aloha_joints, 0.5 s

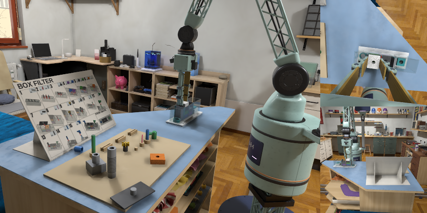R joints 30 22 138 -1 20 8, 449 -248 122, -1 0 -100, -61 -79 1, 46. Torso joints 31. Base. Camera 751 1014 465, -14 -95 -29, -99 13 6
[0.529, 0.380, 2.408, -0.018, 0.357, 0.143, 0.26, 0.031, 0.000, 0.000, 0.000]

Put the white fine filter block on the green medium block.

[0.529, 0.389, 2.411, -0.018, 0.342, 0.144, 0.19, 0.031, 0.000, 0.000, 0.000]
